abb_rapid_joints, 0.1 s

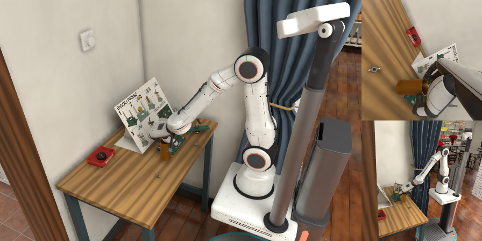R joints 0 6 138 -109 28 76, 540 -114 968, -1 -50 -86, 100 0 -1, 27, tips 24 34 155, 23 101 157, 9 64 89, -14 60 80, -31 59 72. Torso joints 582. Base. Camera -30 911 1889, 36 -75 -55, -90 -43 0
MoveAbsJ [0.5,6.4,138.2,-109.0,27.8,76.5], vmax, fine, tool0;
g_MoveTo 26.7;
Set_thumb [24.2,34.2,155.4];
Set_index [23.1,100.7,157.3];
Set_middle [9.0,63.6,88.6];
Set_ring [-14.0,60.3,80.0];
Set_little [-31.1,59.4,72.4];
Set_torso [581.8];
Set_base [0.0,0.0,0.0];

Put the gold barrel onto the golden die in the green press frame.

MoveAbsJ [0.6,1.2,137.2,-94.6,26.9,61.3], vmax, fine, tool0;
g_MoveTo 11.7;
Set_thumb [25.1,54.4,147.5];
Set_index [26.1,80.9,149.4];
Set_middle [9.0,63.9,88.5];
Set_ring [-14.1,60.0,80.1];
Set_little [-30.4,59.1,72.3];
